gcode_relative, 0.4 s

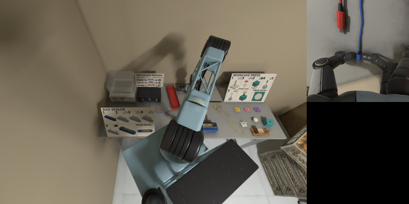R 487 -585 5, 10 -11 -99, 89 45 4, 18, tips 0 -22 158, 30 125 157, 0 20 160, -30 122 159. Base. Head -32 57. Camera -1 166 1094, 46 -28 -84, -52 -85 0

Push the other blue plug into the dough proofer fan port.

G91 G1 X1.6 Y0.4 Z0.7 A0.0 B0.0 C0.0 S5.6
M100 (thumb) 0.0 6.0 -0.4
M100 (middle) 0.0 -6.6 0.2
M100 (ring) 0.0 -0.9 0.9
